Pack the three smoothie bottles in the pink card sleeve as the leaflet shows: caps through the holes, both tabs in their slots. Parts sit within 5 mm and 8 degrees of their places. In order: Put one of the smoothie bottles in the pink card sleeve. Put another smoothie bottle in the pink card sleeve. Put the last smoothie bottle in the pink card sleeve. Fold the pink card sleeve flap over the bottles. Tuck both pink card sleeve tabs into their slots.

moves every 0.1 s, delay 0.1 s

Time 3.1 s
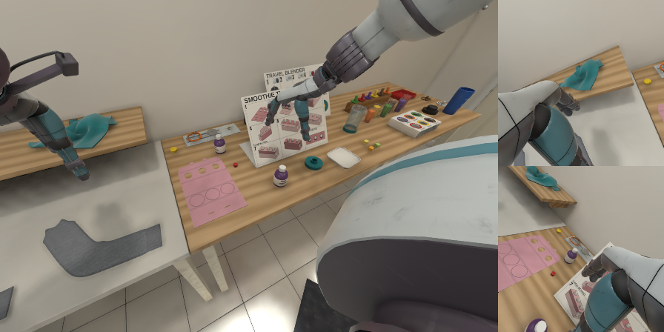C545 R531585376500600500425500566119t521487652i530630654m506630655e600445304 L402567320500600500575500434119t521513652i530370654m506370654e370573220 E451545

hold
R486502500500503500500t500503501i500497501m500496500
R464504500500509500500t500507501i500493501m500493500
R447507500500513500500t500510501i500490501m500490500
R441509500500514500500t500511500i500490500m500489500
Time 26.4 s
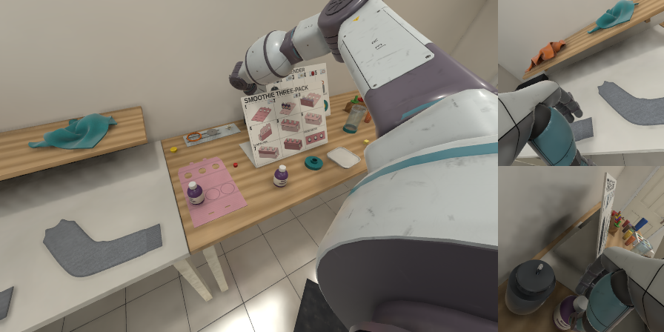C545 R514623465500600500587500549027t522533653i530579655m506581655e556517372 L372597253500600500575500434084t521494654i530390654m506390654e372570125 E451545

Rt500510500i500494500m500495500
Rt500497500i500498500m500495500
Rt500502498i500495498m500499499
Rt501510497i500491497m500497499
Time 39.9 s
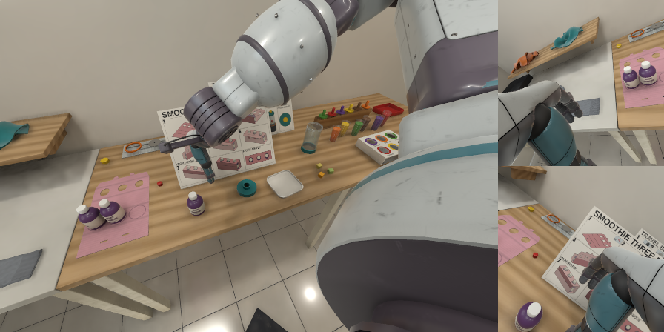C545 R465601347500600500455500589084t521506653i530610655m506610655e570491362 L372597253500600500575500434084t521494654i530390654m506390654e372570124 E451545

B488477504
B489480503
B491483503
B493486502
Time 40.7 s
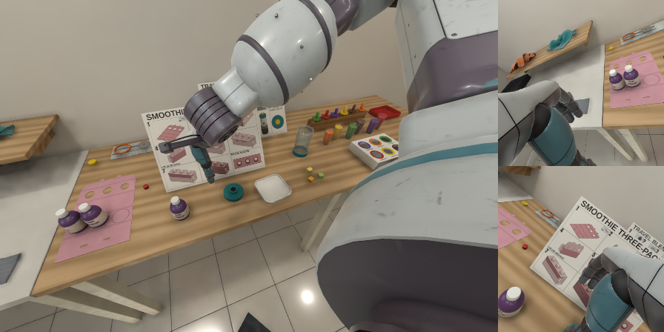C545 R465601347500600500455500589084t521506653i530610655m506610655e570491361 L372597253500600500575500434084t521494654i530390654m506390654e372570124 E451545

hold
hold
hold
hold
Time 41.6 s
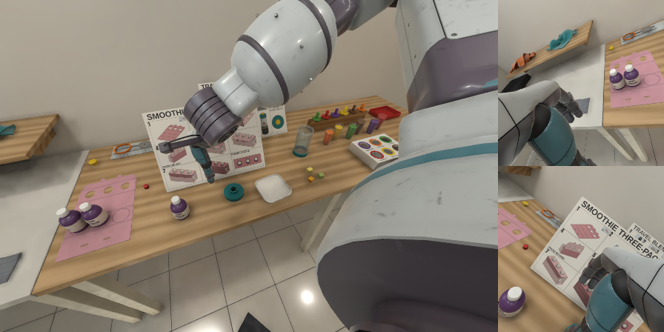C545 R466601347500600500456500590084t521506653i530610655m506610655e571491361 L372597254500600500575500434084t521494654i530390654m506390654e372570125 E451545

E573491
E607487
E633484
E645483
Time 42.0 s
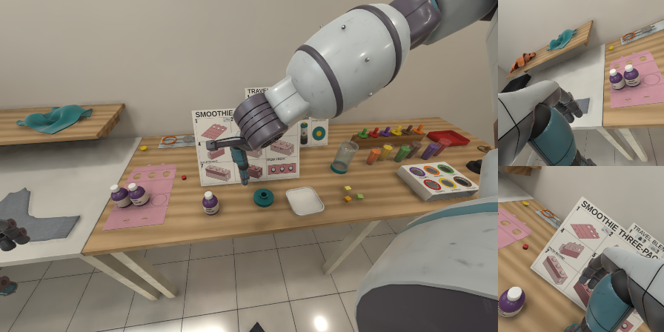C542 R510602351500600500490500600084t521506653i530610655m506610655e614492327 L390598296500600500547500412084t521494654i530390654m506390654e344571176 E472542

E643483
E626485
E596489
E558494
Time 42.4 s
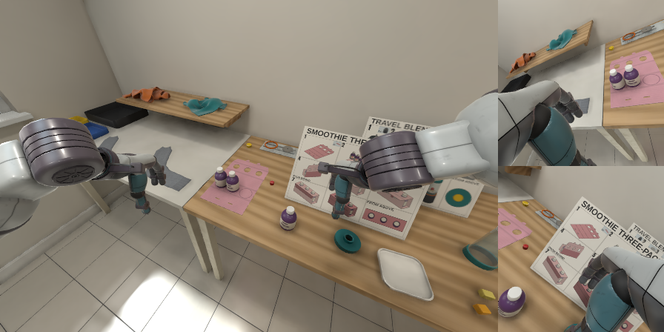C539 R573604326500600500543500590084t521506653i530610655m506610655e649494252 L442599342500600500494500400084t521494654i530390654m506390654e340573263 E503538

hold
hold
hold
hold
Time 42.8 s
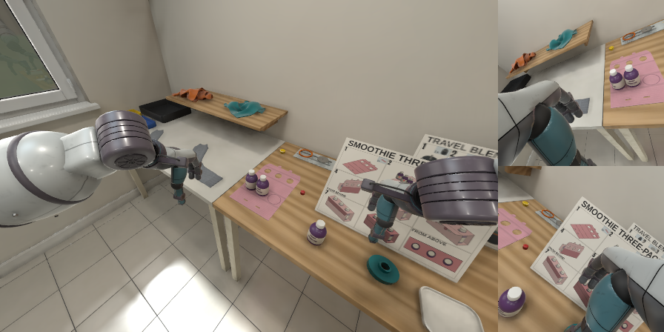C538 R583604318500600500552500585084t521506653i530610655m506610655e651494237 L454600347500600500484500401084t521494654i530390654m506390654e345573279 E509538

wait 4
R502500500
R503499500
R505498499500501500500
R507498499
R509498499501502499500e501498494
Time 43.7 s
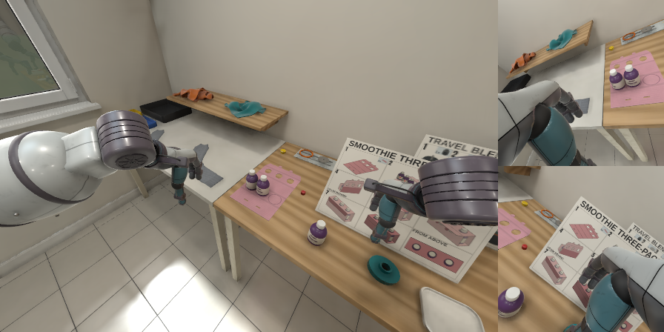C538 R584604318500600500553500585084t521506653i530610655m506610655e652494234 L454600347500600500484500401084t521494654i530390654m506390654e345573279 E509538

R510498499501502499500e501497493
R511497498501502499500e501497491
R512497498500503499500e503500490
R514496498501503499500e503500488
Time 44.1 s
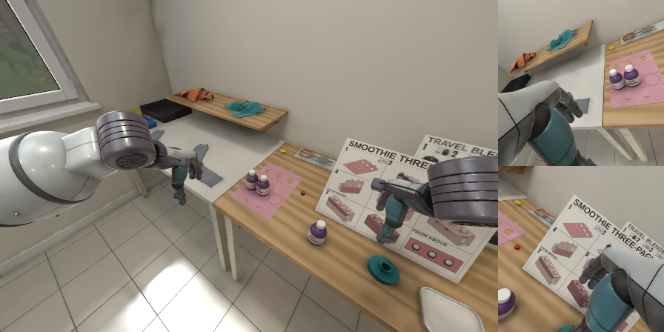C538 R588603318501600501555498584084t521506653i530610655m506610655e653494231 L454600347500600500484500401084t521494654i530390654m506390654e345573278 E509538

R515497497501503500500e504500485
R516497496501503500500e504500484
R517496496501504499500e505501484
R518496496501504499500e505502483
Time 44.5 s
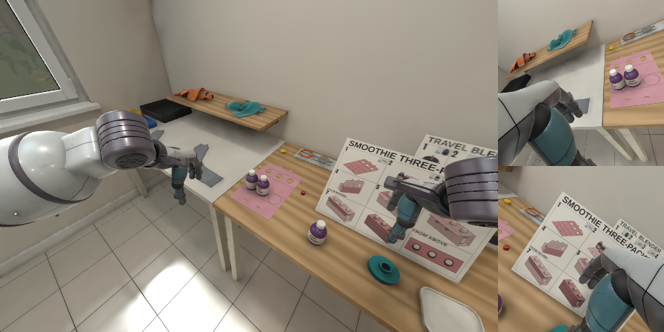C538 R594601317502600502559497581084t521506653i530610655m506610655e655494224 L454600347500600500484500401084t521494654i530390654m506390654e345573279 E509538

R519497495501504499500e505503482
R519497495500504500500e505503481
R519497494500504500500e505504480
R519497494501504500500e505505480
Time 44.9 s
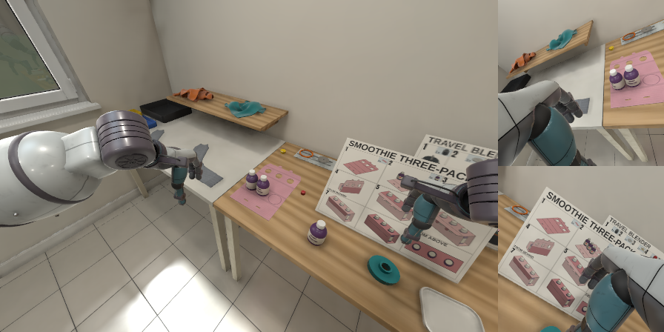C538 R602600315502600503563496577084t521506653i530610655m506610655e657496216 L454600347500600500484500401084t521494654i530390654m506390654e345573279 E509538

R519498493501504500500e505506479
R519499493501504500500e506508479
R518500492501504500500e506510479
R517500492501504501500e506511478
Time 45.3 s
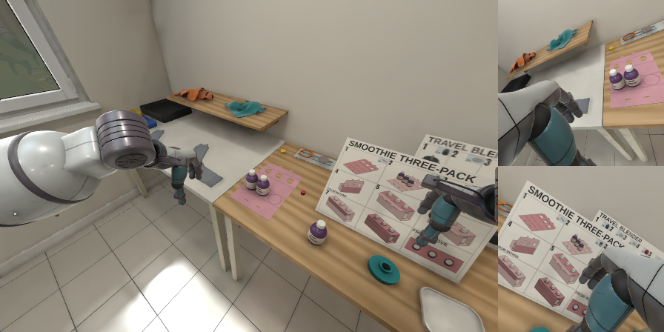C538 R610599312502600505567496574084t521506653i530610655m506610655e660500207 L454600347500600500484500401084t521494654i530390654m506390654e345573278 E509538

R516502492501504501500e505512480
R515503492501504502500
R514504492500504502500
R513504493500504502500e505516484
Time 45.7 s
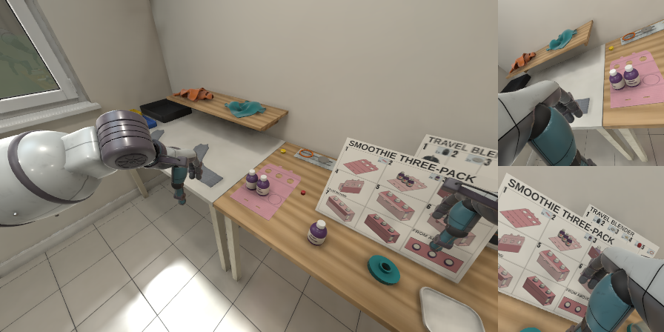C538 R616600309499600506571496570084t521506653i530610655m506610655e662506198 L454600347500600500484500401084t521494654i530390654m506390654e345573278 E509538

R511505494501503502500e505518484
R509507494501503503500e505521484
R506508494500502503500e505523486
R504509495500502503500e505523488
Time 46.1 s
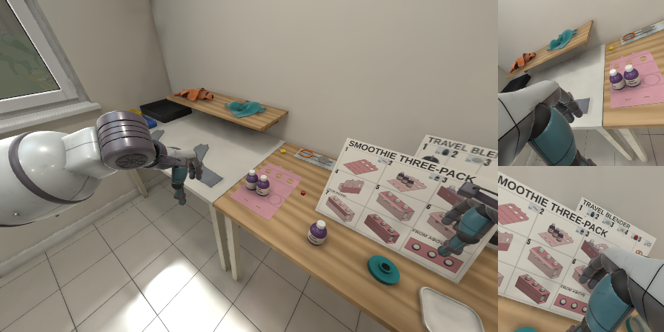C538 R620602306495600507575499567084t521506653i530610655m506610655e664514192 L454600347500600500484500401084t521494654i530390654m506390654e345573279 E509538

R502509497501501503500e505525488
R500510498501501504500e504527491
R498510499500500504500e504528493
R495511500500500504500e504528496
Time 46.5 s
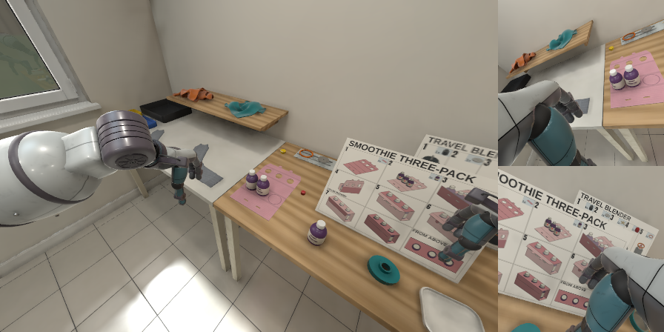C538 R620606305490599508576502565084t521506653i530610655m506610655e666524187 L454600347500600500484500401084t521494654i530390654m506390654e345573279 E509538

R493511502500499504500e504528497
R491511503501499504500e502528501
R489511504501498503500e502528503
R486511505500497503500e503528505
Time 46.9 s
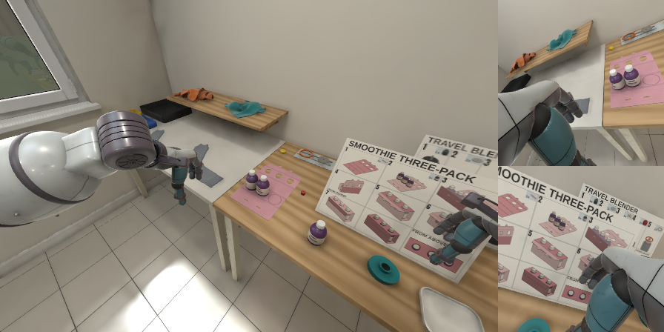C538 R617611306485598508574506566084t521506653i530610655m506610655e667535187 L454600347500600500484500401084t521494654i530390654m506390654e345573279 E509538

R484510507500497504500e502526508
R482509508500496504500
R481509509500496503500
R480507510501495503500e501522513
